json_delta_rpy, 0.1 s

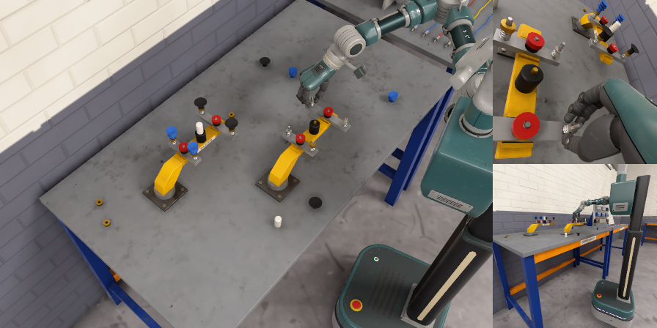R 500 -130 991, 2 1 -100, 62 78 2, 12, tips 15 33 125, 24 60 125, 6 60 125, -10 43 56, -22 41 51. Base. Camera 151 895 2155, 29 -50 -82, -88 -48 -2

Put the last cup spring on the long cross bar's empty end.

{"arm": {"position": {"x": 0.4, "y": -0.2, "z": 7.2}, "rotation": {"roll": 0.0, "pitch": 0.0, "yaw": -0.2}, "grip": 0.31, "thumb": {"thumb_x": 0.0, "thumb_y": -5.9, "thumb_z": 0.0}, "index": {"index_x": 0.0, "index_y": 5.9, "index_z": 0.0}, "middle": {"middle_x": 0.0, "middle_y": 6.0, "middle_z": 0.0}, "ring": {"ring_x": 0.1, "ring_y": -0.7, "ring_z": 2.1}, "little": {"little_x": -0.2, "little_y": -0.5, "little_z": 1.5}}}
